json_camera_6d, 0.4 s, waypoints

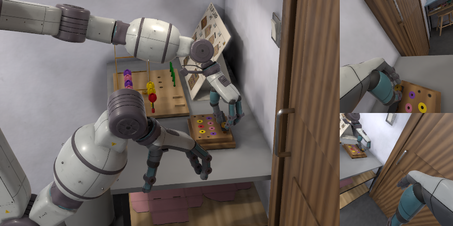R 11 158 1371, 3 87 49, 90 -23 36, 119, tips 21 -13 152, 30 130 154, 6 130 155. L 188 26 1942, 2 86 50, -78 -30 55, 18, tips 22 -39 153, 35 -78 155, 8 -75 154. Base. Camera 1068, -3 -87 -49
{"right": {"position": [0.011, 0.158, 1.371], "rotation": [-0.425, -0.433, 0.795, 0.905, -0.235, 0.355], "gripper": 0.119, "thumb": [0.021, -0.013, 0.152], "index": [0.030, 0.130, 0.154], "middle": [0.006, 0.130, 0.155]}, "left": {"position": [0.188, 0.026, 1.942], "rotation": [-0.622, 0.405, -0.670, -0.782, -0.297, 0.547], "gripper": 0.018, "thumb": [0.022, -0.039, 0.153], "index": [0.035, -0.078, 0.155], "middle": [0.008, -0.075, 0.154]}, "base": [0.000, 0.000, 0.000]}

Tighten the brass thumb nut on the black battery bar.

{"right": {"position": [0.011, 0.158, 1.371], "rotation": [-0.425, -0.432, 0.796, 0.905, -0.234, 0.356], "gripper": 0.119, "thumb": [0.021, -0.013, 0.152], "index": [0.030, 0.130, 0.154], "middle": [0.006, 0.130, 0.155]}, "left": {"position": [0.185, 0.027, 1.941], "rotation": [-0.227, 0.490, -0.841, -0.973, -0.088, 0.212], "gripper": 0.023, "thumb": [0.022, -0.036, 0.153], "index": [0.034, -0.081, 0.154], "middle": [0.008, -0.078, 0.153]}, "base": [0.000, 0.000, 0.000]}
